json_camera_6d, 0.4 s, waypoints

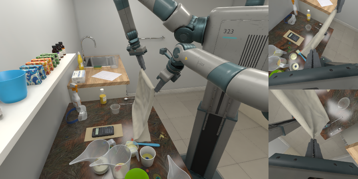R 70 -159 1043, 34 78 52, -75 -11 65, 3. L 124 -2 745, -27 54 80, 67 -49 56, 3. Camera 1508, 0 -89 -46
{"right": {"position": [0.070, -0.159, 1.043], "rotation": [-0.567, 0.612, -0.552, -0.750, -0.106, 0.653], "gripper": 0.003}, "left": {"position": [0.124, -0.002, 0.745], "rotation": [-0.695, -0.683, 0.225, 0.667, -0.495, 0.557], "gripper": 0.003}}

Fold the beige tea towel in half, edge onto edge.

{"right": {"position": [0.067, -0.220, 1.014], "rotation": [-0.553, 0.637, -0.537, -0.727, -0.055, 0.684], "gripper": 0.000}, "left": {"position": [0.127, -0.062, 0.715], "rotation": [-0.705, -0.675, 0.218, 0.672, -0.539, 0.507], "gripper": 0.005}}
